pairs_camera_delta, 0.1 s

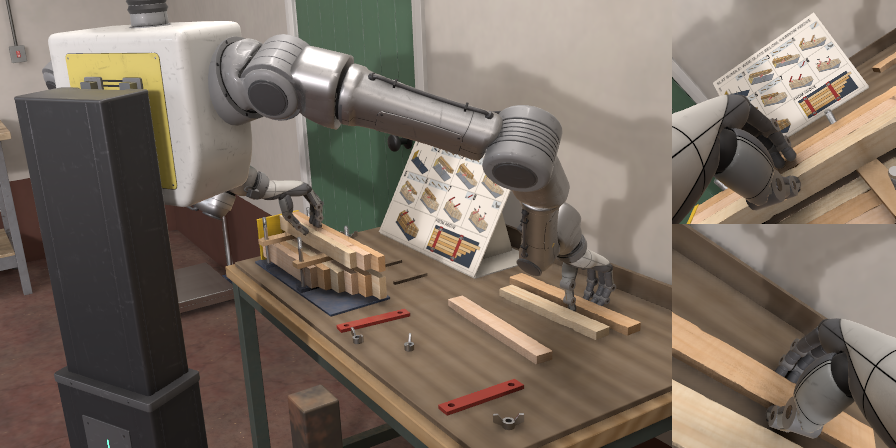R 499 160 1614, 2 92 39, 87 -21 45, 31, tips 15 26 134, 25 74 135, 6 74 135, -11 74 132. L -60 3 1875, 42 83 36, -80 53 -28, 17, tips 16 -32 134, 25 -66 135, 7 -66 135, -11 -66 132. Base. Camera 716, -8 -95 -31

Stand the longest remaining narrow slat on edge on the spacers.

R: position x=+0 y=-2 z=+0 rotation rx=+0.1 ry=+0.0 rz=+0.0 grip=-16 thumb thumb_x=+3 thumb_y=+34 thumb_z=-12 index index_x=-2 index_y=-17 index_z=-5 middle middle_x=+0 middle_y=-9 middle_z=-3 ring ring_x=+0 ring_y=-6 ring_z=-1 | L: position x=-2 y=-6 z=-3 rotation rx=+0.0 ry=+0.0 rz=-0.1 grip=+13 thumb thumb_x=-2 thumb_y=+9 thumb_z=+0 index index_x=+0 index_y=-9 index_z=+0 middle middle_x=+0 middle_y=-10 middle_z=+0 ring ring_x=+0 ring_y=-10 ring_z=+0 | base forward=+0 left=+0 turn_left=+0.0
